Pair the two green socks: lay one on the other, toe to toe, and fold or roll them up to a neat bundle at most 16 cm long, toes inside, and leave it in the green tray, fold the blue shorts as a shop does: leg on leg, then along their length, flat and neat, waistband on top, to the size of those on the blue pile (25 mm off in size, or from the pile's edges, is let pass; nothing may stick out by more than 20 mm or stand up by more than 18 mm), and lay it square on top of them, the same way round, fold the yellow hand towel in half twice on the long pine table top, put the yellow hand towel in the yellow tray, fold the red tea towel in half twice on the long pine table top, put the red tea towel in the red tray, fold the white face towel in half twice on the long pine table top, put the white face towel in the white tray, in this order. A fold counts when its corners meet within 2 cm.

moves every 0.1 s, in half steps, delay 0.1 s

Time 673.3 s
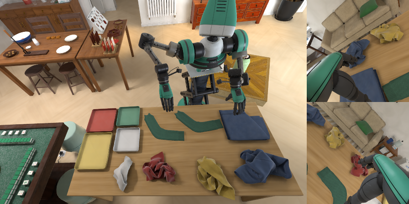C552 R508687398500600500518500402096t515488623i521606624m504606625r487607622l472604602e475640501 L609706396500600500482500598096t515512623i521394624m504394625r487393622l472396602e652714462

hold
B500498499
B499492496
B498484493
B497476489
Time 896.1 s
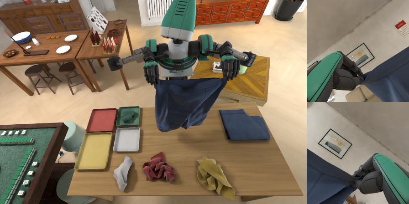C552 R493636393511558419507419442000t515538625i522550625m502548626r488547622l473549609e415663478 L580636392487557419509582557000t516459625i520447626m504451626r487453621l472451609e653676476

R505490519 L513492519 B467516501
B473513500
B485507500
hold
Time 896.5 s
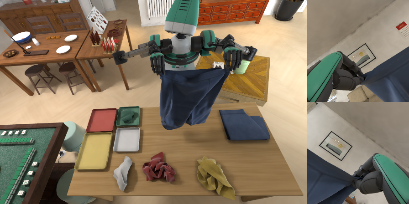C552 R501633409510557418508418444000t515538625i522550625m502548626r488547622l473549609e421663491 L588634409487556418508583555000t516459625i520447626m504451626r487453621l472451609e659676489

hold
hold
hold
hold
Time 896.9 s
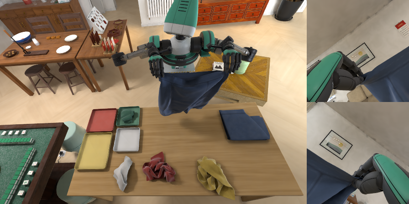C552 R499636405511558419507418443000t515538625i522550625m502548626r488547622l473549609e421664491 L586636405487557419509582557000t516459625i520447626m504451626r487453621l472451609e659676490

hold
hold
hold
hold
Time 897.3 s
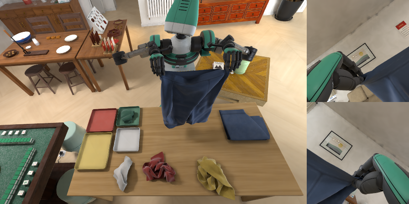C552 R500635407511557419508418443000t515538625i522550625m502548626r488547622l473549609e422663492 L587635407487557419509582556000t516459625i520447626m504451626r487453621l472451609e660676490

hold
R502498506 L502496506500500500500
R501498504
R498500505503498501500 L501498504502500499500
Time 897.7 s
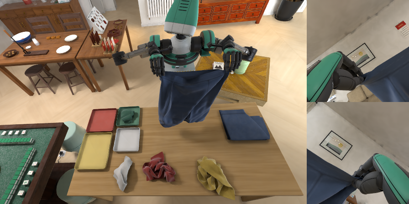C552 R500635407510557419508418443000t515538625i522550625m502548626r488547622l473549609e422663491 L587635407487557419509582556000t516459625i520447626m504451626r487453621l472451609e659676490

R495498510504496500500 L503498509504502499500
R494498524507494502500 L502496523507506497500
R492498537510490505500 L503494537511510494500
R491496550515484507500 L504496550516514492500
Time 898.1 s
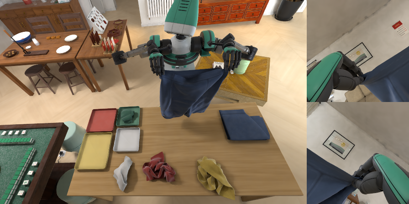C552 R500635410512561421511421440000t515538625i522550625m502548626r488547622l473549609e421663493 L586635410485560422512580559000t516459625i520447626m504451626r487453621l472451609e660675491

R488496560521482505500 L503496559521518492500
R486496565524480506500 L502496563522520492500
R487498567524480508500 L502496563524520491500
R487498562522480509500 L503498561524520491500
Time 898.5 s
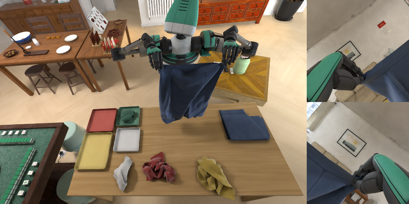C552 R499635423519572433523431432000t515539625i522550626m502548626r488547621l473549609e417662502 L586635423478572434524570567000t516459625i521447626m504451626r487453621l472451609e664671497

R488500558522480507500 L505498554522518492500
R487500552519482506500 L507498547518518491500
R489500545519486506500 L507498542516516492500
R490500536517488504500 L506500534514512493500
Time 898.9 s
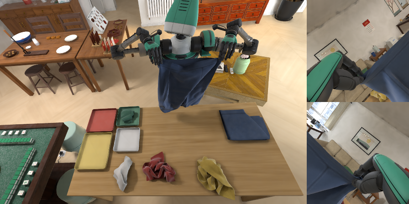C552 R498636436523581447535442427000t516540625i523552626m502548626r488547621l473549609e415661508 L585636434475581448537558572000t516458625i521446626m504451626r487453621l472451609e665669500

R489502528512490504500t504536481 L507502525513510495500
R490504519510492503500 L507504519509508497500
R492506512i495476488 L509504512505504496500
R493514505503498501500i495475488 L508514504503502497500e507496523
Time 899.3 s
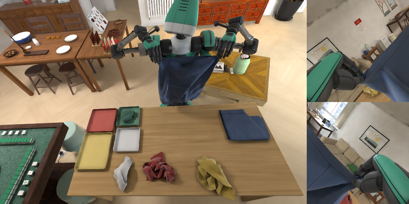C552 R497637441525586455542449425000t517541624i523553627m502548626r488547621l473549609e415661510 L585637440473586456543552574000t516458625i521446626m504451626r487453621l472451609e665668501

R494526500 L507526497
R492544496t503533482 L507542495
R493560492 L508558493
R493566488 L507568491e513468604
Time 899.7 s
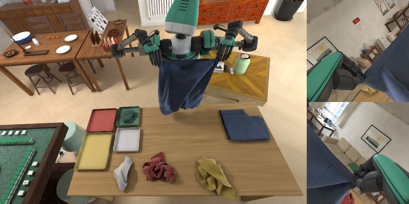C552 R497645441524586456543449425000t517542624i523554627m502548626r488547621l473549609e413662515 L585644440473586457544551574000t516458625i521446626m504451626r487453621l472451609e667668509

R493568488 L506570487
R493566481 L508566480
R493562475500504500500 L507562474499498498500
R495562463502506499500 L507560461499494498500
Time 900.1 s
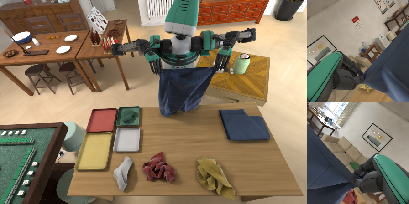C552 R497659438524586456542449425000t517542624i523554627m502548626r488547621l473549609e412665523 L585659437473586457544551574000t516458625i521446626m504451626r487453621l472451609e669661526

R493562453500508500500 L507560450499492498500
R494562443500510500500 L508562441501490497500
R493564436500512500500 L508562435501488497500
R494564432500514500500 L508562429499486498500
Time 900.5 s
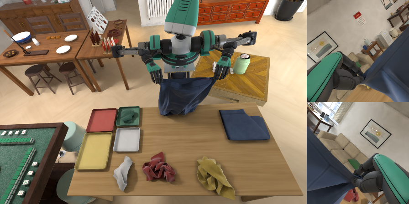C552 R497672428522586455538450422000t517542624i523554627m502548626r488547621l473549609e412667521 L585672427476587456540550577000t516458625i521446626m504451626r487453621l472451609e669664521

R492562426500516500500 L506562425499486498500
R493562424500516500500e510514447 L507562421499484498500
R492562422500516500500 L506564419499484498500
R492560422498514501500 L507564421499486496500
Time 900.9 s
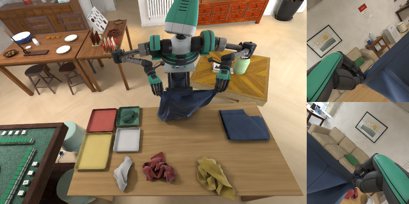C552 R496685413518587453530450419000t517542624i523554627m502548626r488547621l473549609e414670509 L585685411480587454532550581000t516458625i521446626m504451626r487453621l472451609e666677507

R494564421499514503500 L507564421499486496500e471550451
R494564426498512501500 L507562423499488498500e471544455
R492566428500512500500 L507562427499490498500e470542460
R493566430500510500500 L506564430497490497500e468544465
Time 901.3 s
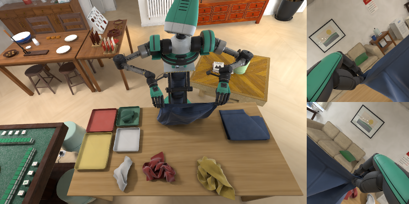C552 R496699397514586452523450417000t517542624i523554627m502548626r488546621l473549609e419675498 L585698395484587453525550583000t516458625i521446626m504451626r487453621l472451609e660689496

R492562428496508501500 L505560428495490498500
R494564426494508500500 L506562425495492498500
R494566421493508498500 L507566423493492498500
R494566417493508498500e540538457 L508566418491492499500
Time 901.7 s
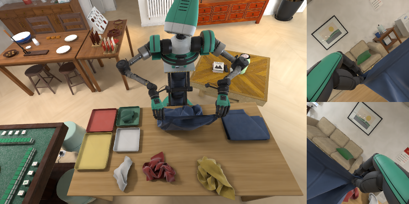C552 R496712381511585449519448417000t517542624i523554627m502548626r488546621l473549609e425683488 L584711380486585450521552583000t516458625i521446626m504451626r487453621l472451609e652698488

R492568415491508499500e545540460 L506568414489494500500
R493568417489508498500e550546462 L506568414489494500500
R493566419487508499500 L506566419487492500500
R493566424487506499500 L505564423487492500500
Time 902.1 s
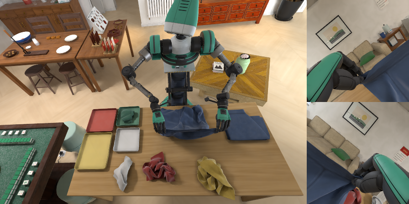C552 R496725363510582443514442420000t517542624i523554627m502548626r488546621l473549609e434691479 L584725362487582444516558580000t516458625i521446626m504451626r487453621l472451609e642706481

R492564428489506498500 L505562428489494500500
R491564435489506498500 L505560434489494498500
R492562443489506500500 L506560442489494498500
R492560456491506499500 L506560453491496499500
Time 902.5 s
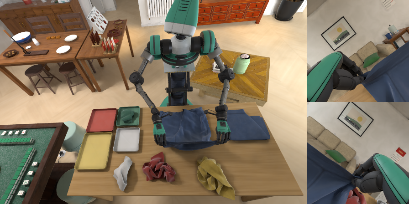C552 R496738348510577437511436424000t517542624i523554627m502548626r488546621l473549609e449702472 L584738347488577437513564576000t516458625i521446626m504451626r487453621l472451609e627712475

R491558465494504500500 L506558464494498500500
R490558480 L505554479
R491556493 L505554492499498496500
R493552503502504499500 L504550500501498497500
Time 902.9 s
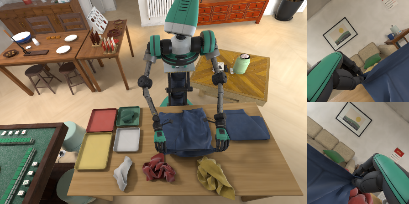C552 R496750341509575434511433426000t517542624i523554627m502547626r488546621l473549609e464711470 L584749340488574434511567573000t516458625i521446626m504451626r487453621l472451609e613715471

R493550509504504500500 L504548505505498496500
R492546514507502502500 L506544511509498495500
R494544517510500503500 L506542517511498496500
R493538522511500502500 L506538521512500498500
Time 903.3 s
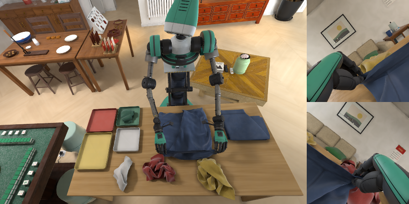C552 R496759343508577437510436424000t517542624i523554627m502547626r488546621l473549609e472715471 L584759342490577437512564576000t516458625i521446626m504451626r487453621l472451609e608716470

R493534526513502501500 L507534523512500498500
R493528526511502502500 L507528523511500496500
R492524524511502502500e468486501 L505524524511500496500
R492520518509500501500e474486499 L505518519509500497500
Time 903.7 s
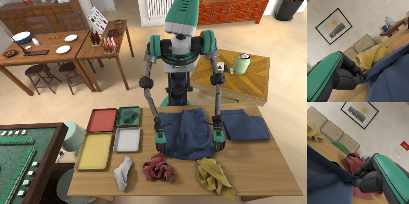C552 R496766348507582443511442419000t517542624i523554627m502547626r488546621l473549609e466714472 L584765347490582443512558581000t516458625i521446626m504451626r487453621l472451609e611717472

R492514512e483490500 L505512513
R493510509e490496502
R491504503503502501500e494498502
hold
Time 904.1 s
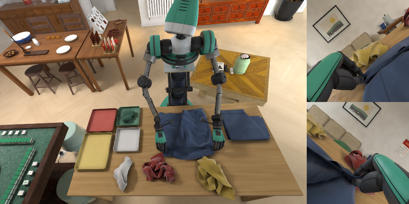C552 R496767350507583445511444418000t517542624i523554627m502547626r488546621l473549609e463712472 L584767349490583445512556582000t516458625i521446626m504451626r487453621l472451609e613718473

hold
R492502501
R492502501t502531483i495476489m503491494r500502500l499501500 Lt503467482i499520491m501510494r500499501l500499500
R491500499t500515492i497490495m502501497r499508501l499506500 L506502500503500497500t501483492i500508496m500499498r500491502l497492501
R491498499503500501500t498492499i499508499m501518502r499517501l498518501 L506500498t499507499i501489500m500487500r499480502l499484501
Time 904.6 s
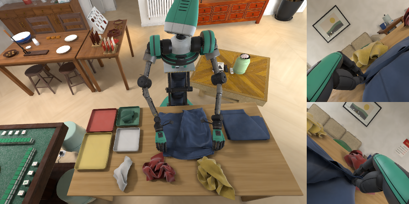C552 R496768350507584445511445417000t517542624i523554627m502548626r488547621l472549609e463712472 L584767349490583446513555582000t516458625i520446626m504451626r487452622l472451609e614718473

R492498496504500500500t498480501i498516499m500525502r499521501l499521501 L507498495503498497500t499519500i501486499m500476501r500479501l500478500
R492498495t497477501i498519499m501521500r501514500l500515500 L507496495t497523500i500484499m500479500r501487499l502483499
R500498496t498481501i498514499m501511498r501509499l501507499 L499494496504500499500t497522500m500488499r501492498l502491499
R503496497502500499500t499493500i499504499m501502498r501505499l501505499 L499496496t498515499i500495500m500498499l501496499
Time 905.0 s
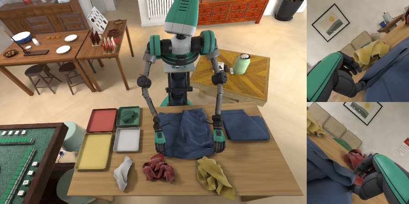C552 R494767349507585447511447416031t515525624i521571626m504571626r487567622l471569610e463710470 L585767348492584447513554583030t516475624i521431625m504429626r487432622l472429610e614717472

R503496497504500500500t500497500 L500494496504500499500
R499496496i501498500 L500496496i500501500
R499494496503500501500t501500500 L500494496502500499500t499502500
R499496498t500502500 L499496496502500499500t499499501
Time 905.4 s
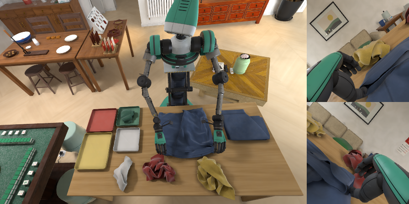C552 R495766349506586449511448415037t515520624i521572625m504572625r488572622l472573609e463708469 L585766347492586449513552585042t515485623i521428625m504429625r488429621l472426609e614714470

R500494496502500499500 L499496496t500497501
R501496497 L499496496502502499500t500496501
R502496499502500499500 L499496498t500495500
Lt500496500
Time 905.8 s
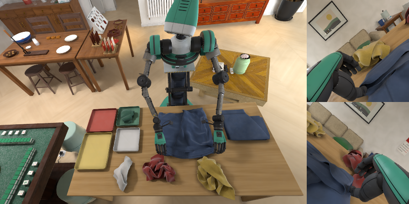C552 R495765348507586450511449414035t515522624i521572625m504572625r488572622l472573609e463706468 L585765346492586450514551585039t515482624i521428625m504429625r488429621l472426609e614712469

Lt500496500
hold
hold
R499490498 L501490497502500499500
R499478496503500501500 L500478496504500500500
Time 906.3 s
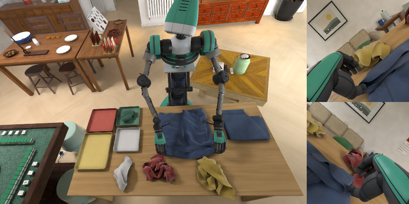C552 R495765348507587450511450414035t515522624i521572625m504572625r488572622l472573609e463706467 L585765347492586450514550585034t515478624i521428625m504429625r488429621l472426609e614712469

R498460494507500502500 L502458495506500500500e527466486
R496446495511500500500 L507444495508500499500e535454485
R490434497513500501500 L510432498512500498500
R490428502514498503500 L510428505516500498500
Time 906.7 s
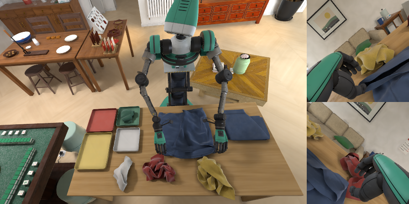C552 R494758347506589454511453412035t515522624i521572625m504572625r488572621l472573609e459698465 L585758345493588454514547587034t515477624i521429625m504429625r487429621l472426609e619706466

R485426516516496503500 L516426520516504498500
R480428533518494502500 L520428535516508496500
R475432554518490504500 L524432553518510496500
R475434569517488504500 L525434567518514497500
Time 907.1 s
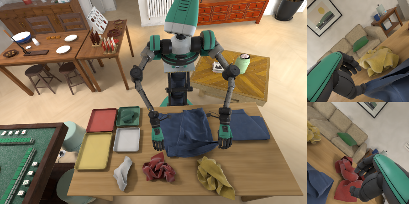C552 R491743350505593464514463408035t515522624i521572625m504572625r488572621l472573609e451682464 L589743349494593464517537592034t515477624i521429625m504429625r488428621l472426609e630696466

R474440580516486503500e431436545 L526440576516516498500
R475448586516484503500 L526448580516516496500
R477460588516482503500 L524458583516516496500
R479474587516482503500 L523472583516516496500
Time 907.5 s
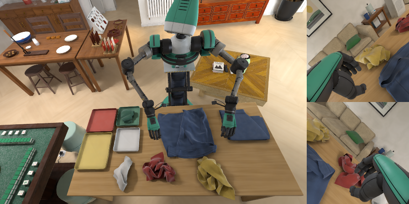C552 R485730367505597475524474406035t515522624i521572625m504572625r488572621l472573609e436669473 L594731365493597475527525593034t515477624i521429625m504429625r488428621l472426609e644688474

R481484582514484503500 L519484580514516497500
R484492578514486503500 L516494577511516496500
R486498578514486503500 L515498575511514496500
R487496580512484504500 L514498578511514496500
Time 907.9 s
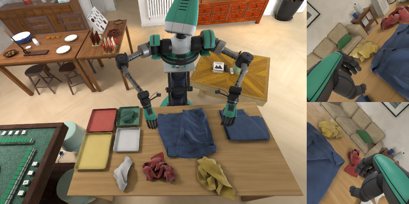C552 R481727385505599485535484408035t515522624i521572625m504572625r488572621l472573609e426666484 L599727383494599485538516591034t515477624i521429625m504429625r488428621l472426609e654684484

R488498581510484505500 L511498581511516496500
R488498583510484505500 L507498583511516496500
R489498585510484505500 L506498585509516497500
R489498585508484505500 L504500586509516497500
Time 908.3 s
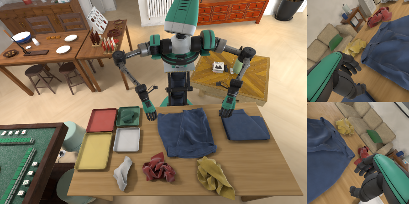C552 R479727403503600493545492411035t515522624i521572625m504572625r488572621l472573609e419666496 L601727400497600493548508587034t515477624i521429625m504429625r488428621l472426609e661680495

R492498576508486504500 L505500575507514495500
R493498562506488504500 L504500563505512496500
R496500542503492503500 L502500544506508498500
R497500527503496501500 L501500525
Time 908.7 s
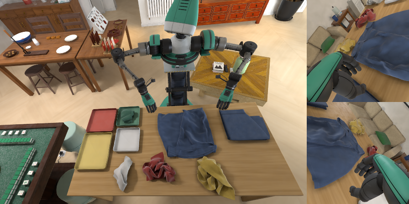C552 R477727419501600498554498416035t515522624i521572625m504572625r488572621l472573609e415668508 L602727417499600498557502582034t515477624i521429625m504429625r488428621l472426609e666676505

L500498511502502499500
hold
hold
hold
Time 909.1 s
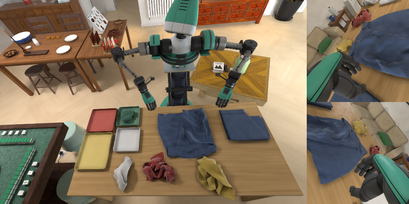C552 R477727423500600499556499417035t515522624i521572625m504572625r488572621l472573609e414668510 L602727421500600500559500581034t515477624i521429625m504429625r488428621l472426609e667675508

R501502497500496500500t500496500i500503500m500503500r500504500l500504500 L497504497500502500500t500503500i500497500m500497500r500497500l500497500
R504508492500492500500t500493500i500507500m500507500r500507500l500507500 L493508494500506500500t500507500i500493500m500493500r500493500l500493500
R506516483500488500500 L486516490500512500500t500507500
R510526475500484500500m500504500e510492464 L480524486500518500500
